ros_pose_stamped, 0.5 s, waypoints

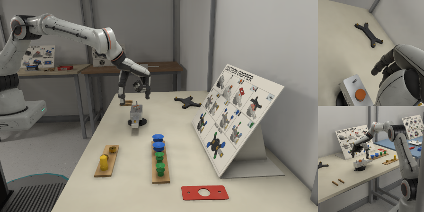R 733 -281 970, 1 1 -100, 89 47 1, 74, tips 22 0 177, 21 128 178, 9 62 105, -14 57 94, -30 56 85. Base. Camera 696 -1262 1253, 13 94 -31, 99 -15 -2
pose: {position: {x: 0.7329, y: -0.2812, z: 0.9703}, orientation: {x: 0.517, y: 0.856, z: 0.005, w: 0.000}}
gripper: {position: 0.0736}
thumb: {thumb_x: 0.0216, thumb_y: -0.0001, thumb_z: 0.1768}
index: {index_x: 0.0213, index_y: 0.1281, index_z: 0.1784}
middle: {middle_x: 0.0087, middle_y: 0.0616, middle_z: 0.1051}
ring: {ring_x: -0.0138, ring_y: 0.0571, ring_z: 0.0941}
little: {little_x: -0.0301, little_y: 0.0555, little_z: 0.0845}
base: {forward: 0.0000, left: 0.0000, turn_left: 0.000}

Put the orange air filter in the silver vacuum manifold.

pose: {position: {x: 0.7329, y: -0.2812, z: 0.9643}, orientation: {x: 0.545, y: 0.838, z: 0.001, w: -0.001}}
gripper: {position: 0.0456}
thumb: {thumb_x: 0.0217, thumb_y: 0.0189, thumb_z: 0.1763}
index: {index_x: 0.0219, index_y: 0.1056, index_z: 0.1645}
middle: {middle_x: 0.0088, middle_y: 0.0615, middle_z: 0.1043}
ring: {ring_x: -0.0143, ring_y: 0.0570, ring_z: 0.0941}
little: {little_x: -0.0298, little_y: 0.0556, little_z: 0.0835}
